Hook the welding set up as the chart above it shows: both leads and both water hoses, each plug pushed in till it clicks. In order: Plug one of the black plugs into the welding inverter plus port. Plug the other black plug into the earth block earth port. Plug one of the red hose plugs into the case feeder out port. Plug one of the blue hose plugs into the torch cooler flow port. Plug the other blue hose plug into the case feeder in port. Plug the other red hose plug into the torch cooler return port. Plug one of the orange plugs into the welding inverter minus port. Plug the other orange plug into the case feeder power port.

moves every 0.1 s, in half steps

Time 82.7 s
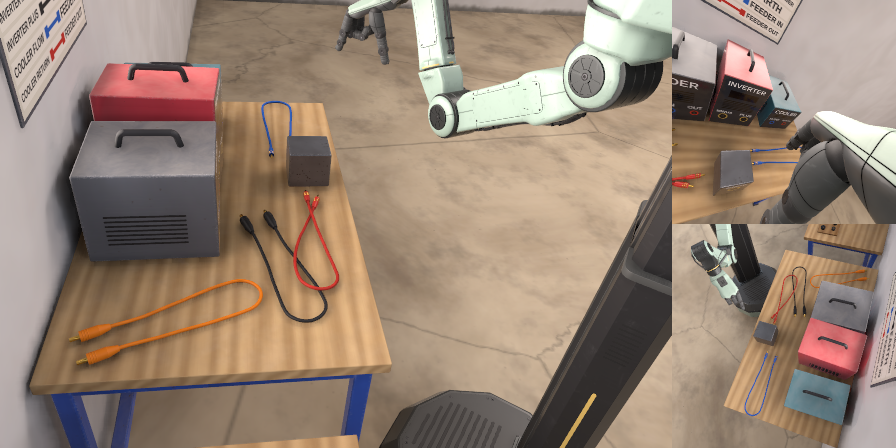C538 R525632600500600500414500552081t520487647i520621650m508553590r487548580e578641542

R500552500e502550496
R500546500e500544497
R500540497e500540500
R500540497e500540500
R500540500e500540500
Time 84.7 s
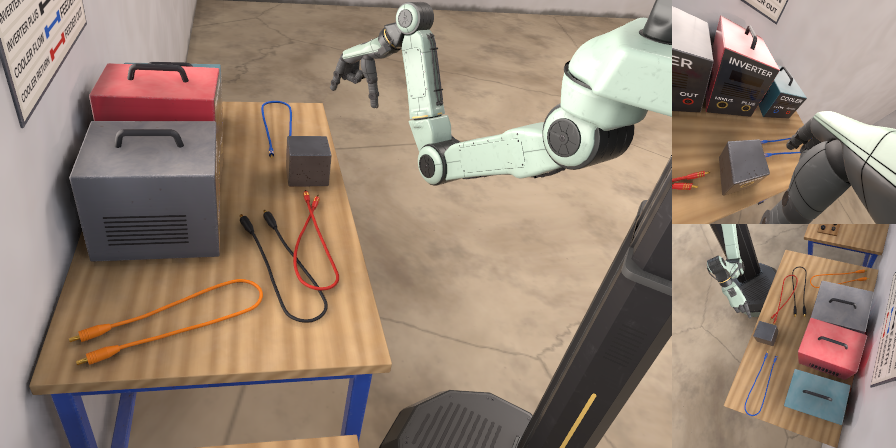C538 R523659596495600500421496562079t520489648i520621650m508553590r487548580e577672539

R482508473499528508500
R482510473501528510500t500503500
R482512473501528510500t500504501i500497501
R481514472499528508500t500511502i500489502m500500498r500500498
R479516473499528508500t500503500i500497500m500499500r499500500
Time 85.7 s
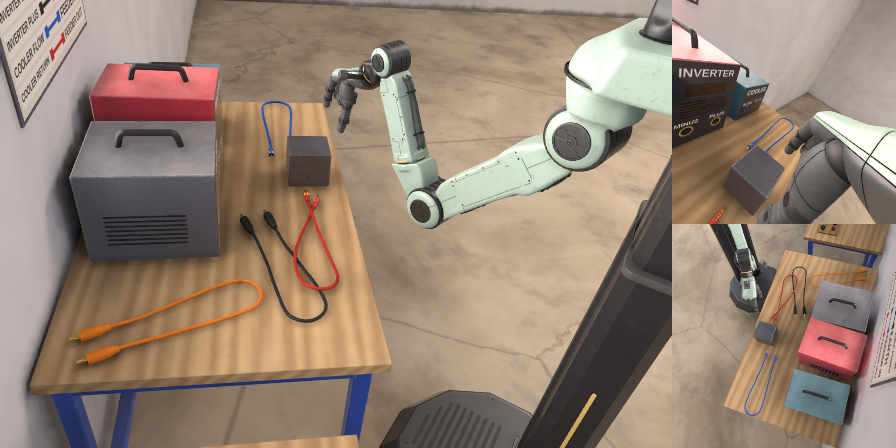C538 R511667580478597508469485594062t520501649i520612650m508552590r486548579e571687517

R478524471501528510500t500501499i500499499
R480526470501528510500t500509501i500491501m500500498r500500498
R480526470499528508500t500501500i499500500m500501500r501500500
R478526469499528508500t500502500i500498500r500500501
R475528468501528510500t499500500m500500501r500500501
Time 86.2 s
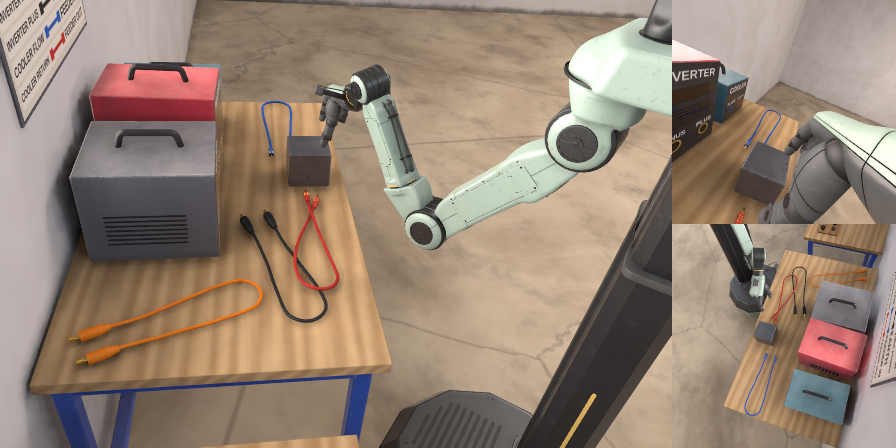C538 R504674572472595515497484599056t520505649i519607650m508553590r487548580e569692504

R477530467501528510500t500513500i501487500m500499497r500500498
R478528469499528508500t500501500i500500499m500499500r500500499
R477528470499528508500t500502500i500499500m500500501r500500501
R475528471501528510500i499500500r500500501
R477528470501528510500t500508500i500488500m500500499r500500499
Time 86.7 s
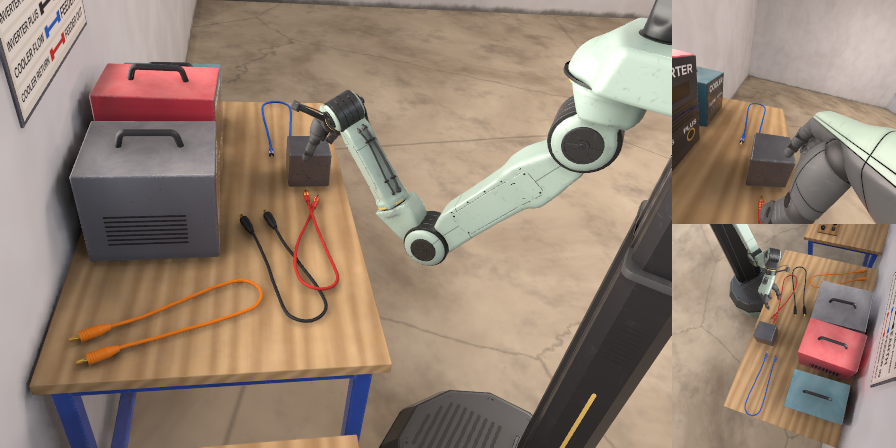C538 R498682564468592524526485595048t519510649i519601650m508552590r487548580e568695494

R475528468499528508500t500499500i500499500m500501500r499500500
R473530468499528508500t500501500i500500499m500500501r500500501
R474532470501528510500t500502500i500501500m500500501r500500501
R474534470501528510500t500508499i500489499m500500499r500500499
R474538470498528510500t500499499i500498500m500500499r500500499
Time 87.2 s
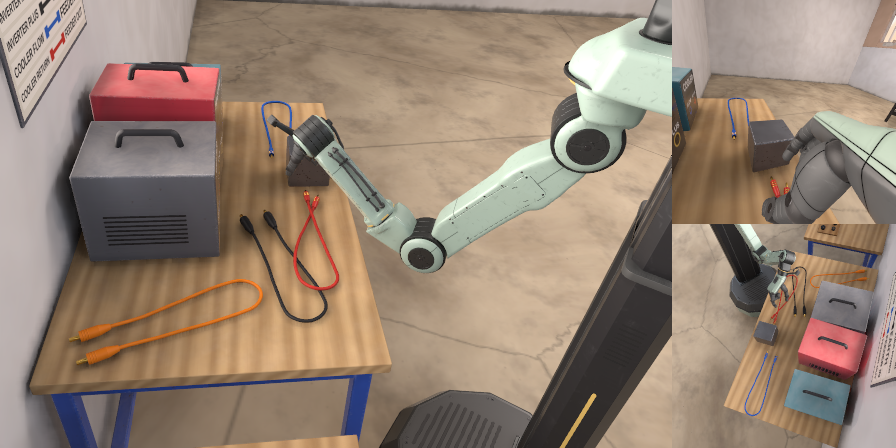C538 R490691556467588533552488584037t520517649i520593650m508553589r486548579e564695487

R474542470498528510500t500500499i500498500r500500501
R473548468499528508500t500502500m500500501r500500501
R474550467499528508500t500507500i500494500m500499500
R474550467501528510500t500501500i500499500m500500501
R473550468499528511500t500502500i500499500
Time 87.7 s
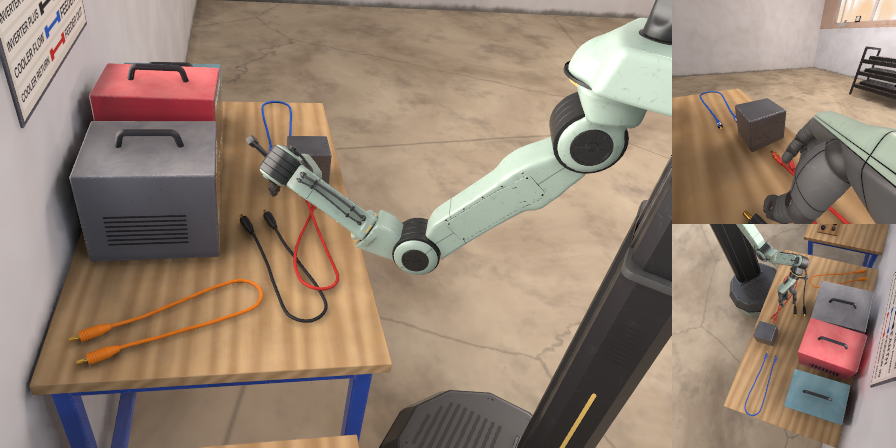C538 R483704547469585542575494566034t519518648i520592650m508552590r486548580e559692482

R474548470498526510500t500504500i500496500m500500499r500500499
R475540474498522507500t501512499i501488499m500500497r500500497
R480532480500518506500t500501500i500499500m500501500r501500500
R488522486498512504500t500498500m500500501r500500501
R495512494497506503500m500500502
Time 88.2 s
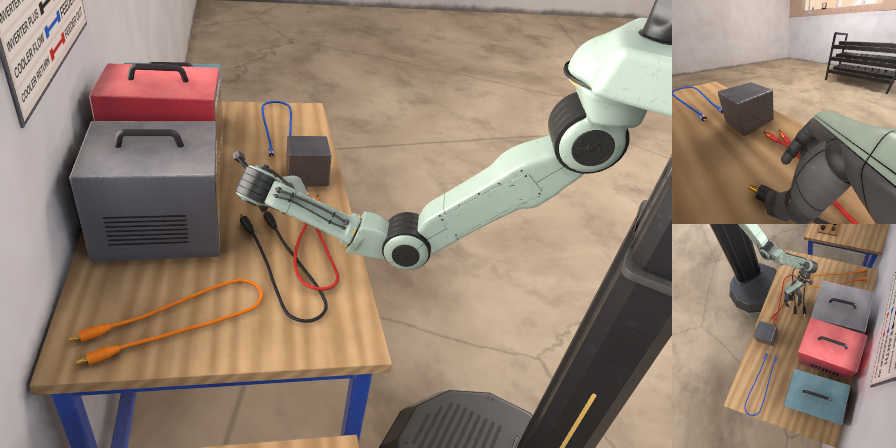C538 R478714542472584547585499552030t520522648i520589650m508552589r487548579e552687480

R499502498
Ri500501500
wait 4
R501500502
hold
hold
hold
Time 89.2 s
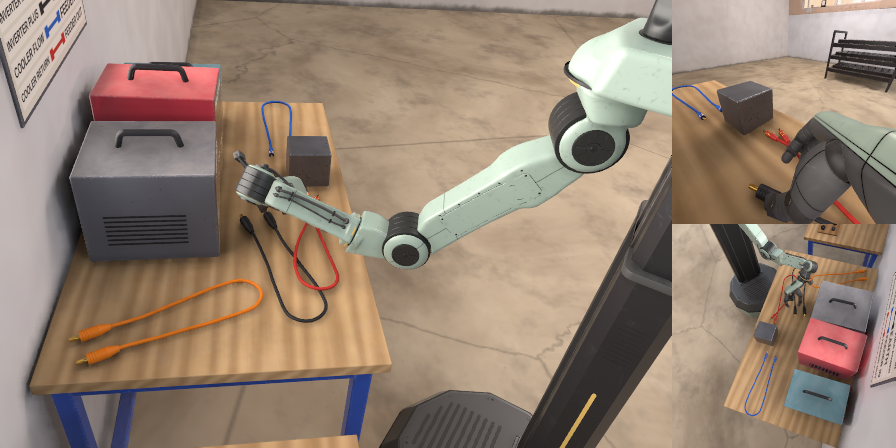C538 R478714542472584547585500552031t520521648i520590650m508552590r486548580e552687481

R498502501t500502500i500498500
R496506501t500507500i500494500m500500498r500500498
R496508501500502500500t500502500i500498500m500501500r501500500
R496510501t500499500i500502500m500500501r500500501
R496510501500502500500i500503500m500500501r500500501
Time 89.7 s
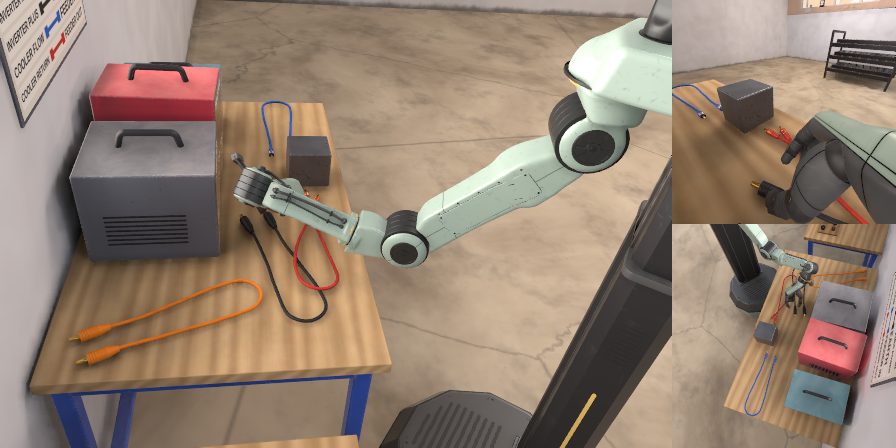C538 R477715542472584547586500551027t520524648i520588650m508553589r487548579e551686481

R496510501
R496510501500502500500
R498510501500504500500
R498510501
R496508501500502500500
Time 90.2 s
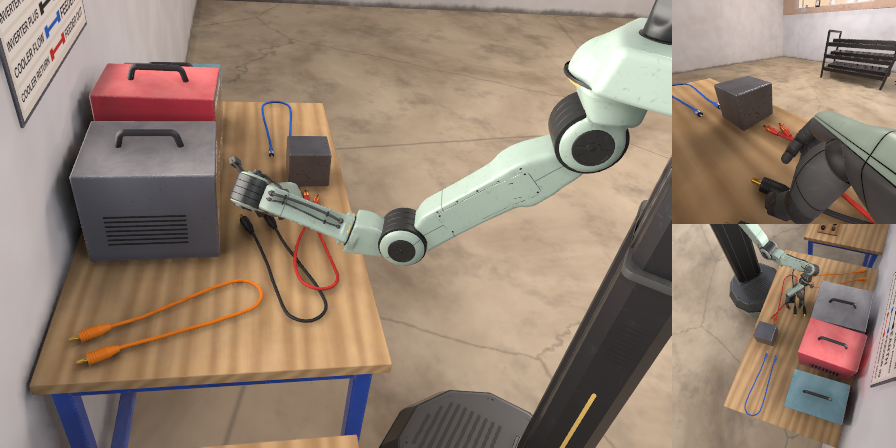C538 R476719543474584548587500549029t519523648i520590650m508552589r487548580e550685481

R496510501
R497510503500502500500
R498510501
R498510501500502500500t500501500i499499500
R498512501t500505500i500496500r500500499
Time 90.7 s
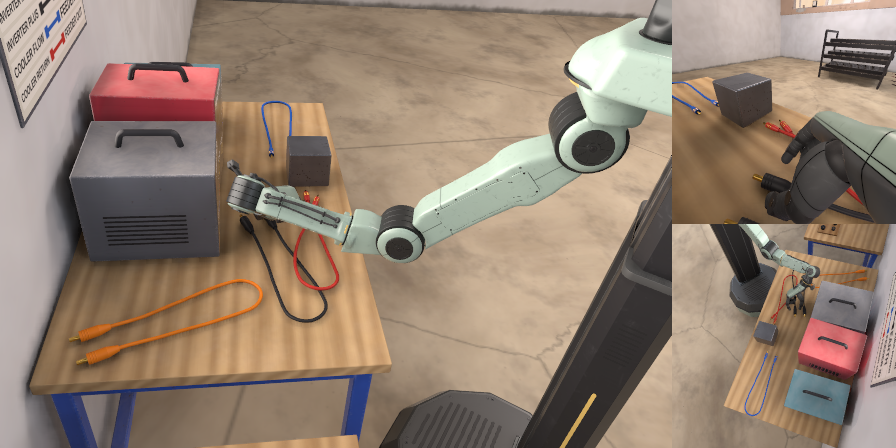C538 R475721543475584548588499547029t519523648i520590650m508552589r487548580e548684482

R498510501t500501500i500499500r499500500
R500510500t500505499i500495499m500500499r500500499
R500510500500502500500t500498500i500501500m500500501r500500501
R500512500m500500501
R499510498m500500501
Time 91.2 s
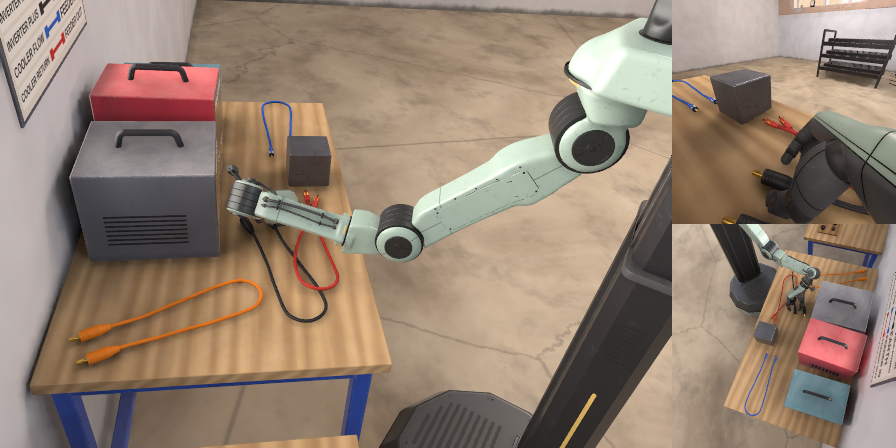C538 R475725543475584549589499546027t519524648i520588650m508552590r486548580e548683482

R500510500
R500510500
R500510500
R499510498
R499508498
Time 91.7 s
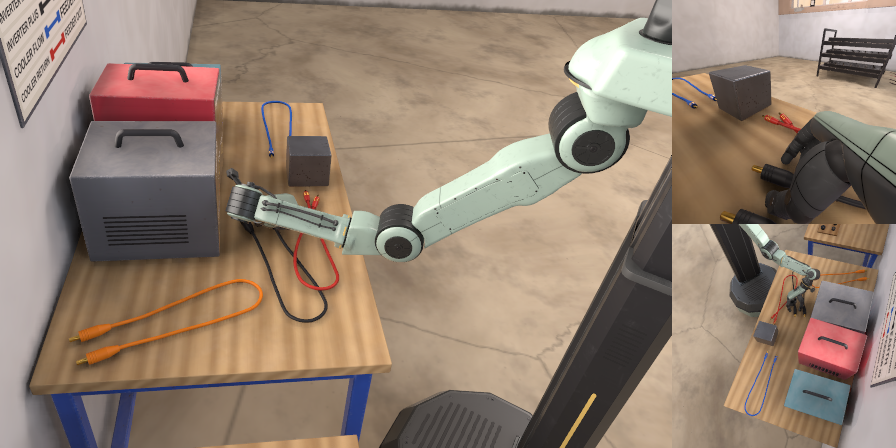C538 R475727543475584549589499546027t520524648i520588650m508552590r486548580e548683482

hold
R500504500500500500500
hold
Ri499500500
R498502501t499503500i500497500
R498500501t499504500i500496500
R500500500i500495500
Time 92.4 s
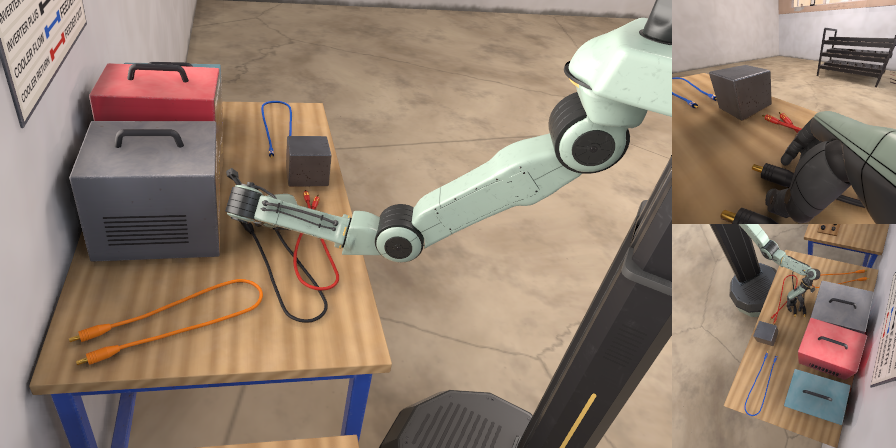C538 R475727543475584549589500546023t520527648i520586650m508552590r486548580e548683482

Rt499504500i500496500
Ri500495500
Rt499503500i500495500
Rt499503500i500495500
Rt499503500i500495500
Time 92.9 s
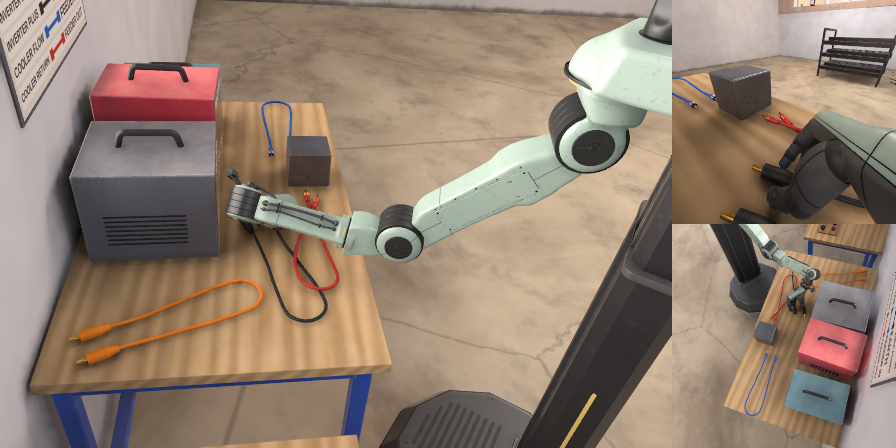C538 R475727543475584549589500546016t520530648i520579650m508552590r486548580e548683481

Rt500504500i501495500
Ri501495500
Rt500504500i501495500
Rt499504500i500495500
Rt499504500i499500500
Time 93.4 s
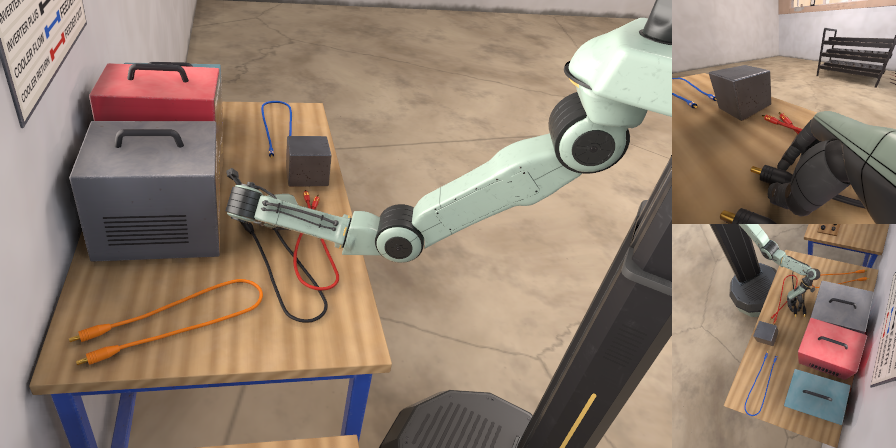C538 R475727543475584549589500546010t520534649i521573651m508552590r486548580e548683482

Rt500508498i501491497m500500499r500500499
Rt501523493i504476491m500500497r500500496
Rt503536485i507463482m500499496
Ri507465483m500500496r500500496
Rt502528490i505473488m500500496r500500497
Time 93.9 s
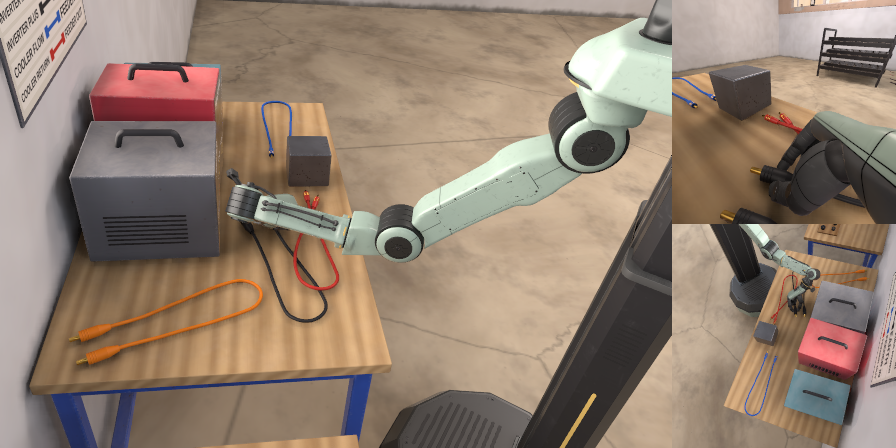C538 R475727543475584549589500546006t520537648i522571650m508552585r486549575e548683481

Rt501520493i503479492m500500496r500500497
Rt501516495i502483494m500500496r500500497
Rm500500496r500501497
Ri503483494m500500496r500501497
R498490507500496500500
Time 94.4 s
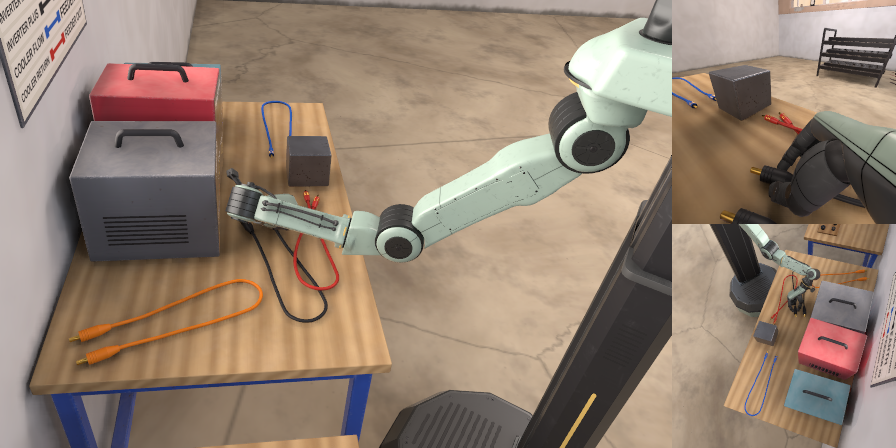C538 R475727543475584549589500546007t520536648i521572650m508552580r486549571e548683482

R496476514500490500500m500500497r500501497
R492464525500482500500
R490460535500476500500m500501498r500501498
R488466542500472500500t502522493i503479492m500502499r500502499
R485476544500470500500t503526491i505475489
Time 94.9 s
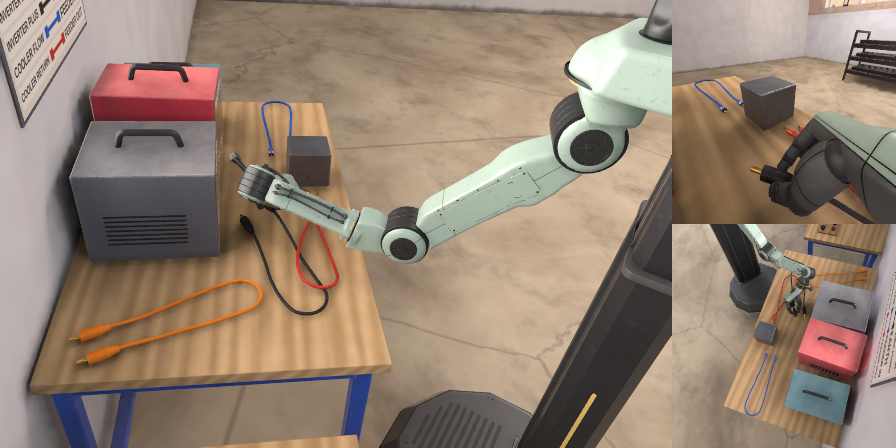C538 R471718552466584542577500564008t520536648i521571650m508554576r486552568e552686484

R484486546501470502500t503529489i505471487
R485490547501470502500t504533487i505468485
R485492547501470502500t505537485i501465482
R484492548501472502500t507538484i504464481
R482494550500472500500t507539483
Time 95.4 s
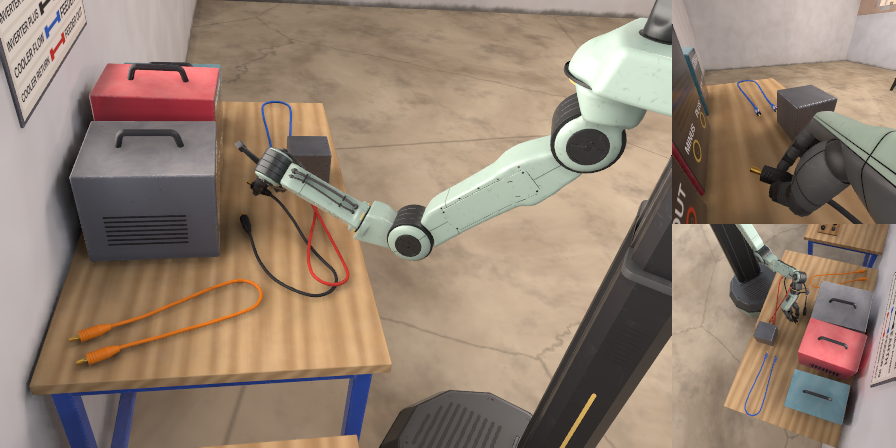C538 R466716564455584530556500583007t520536648i521570649m508554576r486552568e556689490

R481496551500470500500
R481496551501470502500
R482496547500474503500
R484498540500480503500
R486500530501484502500
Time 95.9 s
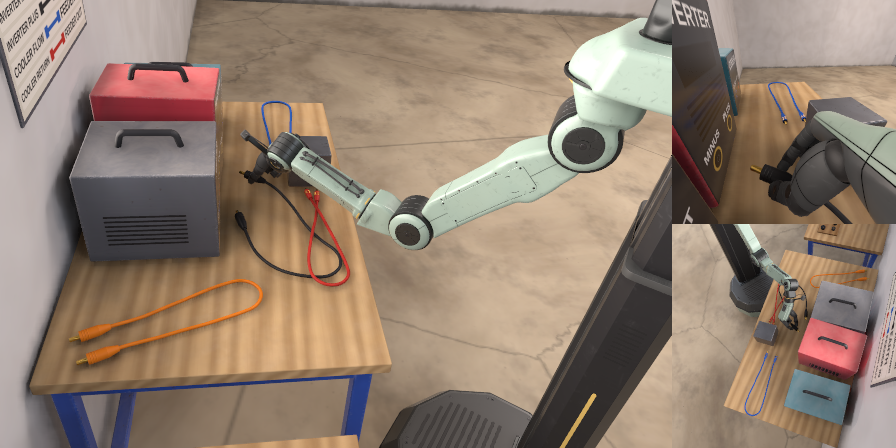C538 R461715576449584519535500594007t521536648i521571649m508554576r486552568e558687498

R492500518500490500500
hold
hold
hold
hold
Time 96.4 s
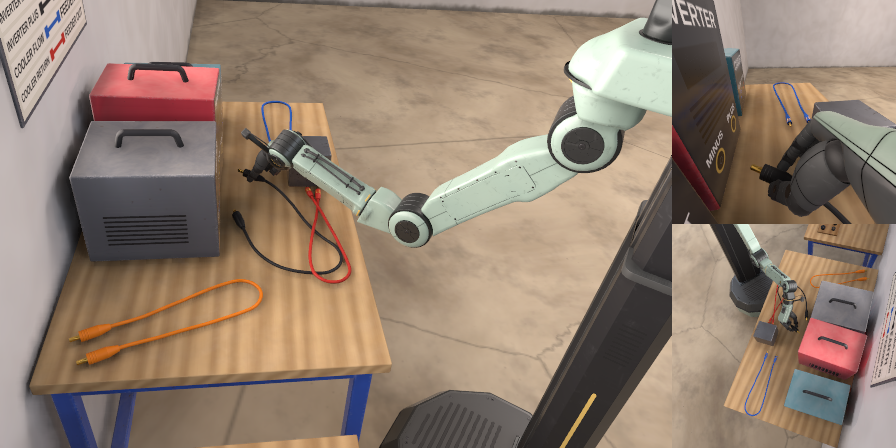C538 R460715578449584518532500595007t521536648i521571649m508554576r486552568e558687499

hold
hold
hold
hold
hold
hold
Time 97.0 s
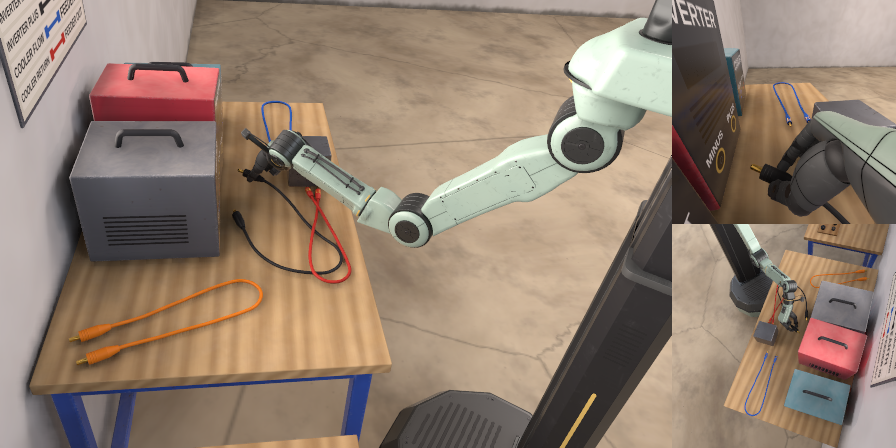C538 R460715578449584518532500595007t521536648i521571649m508554576r486552568e558687499

hold
hold
hold
hold
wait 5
Rt503538483
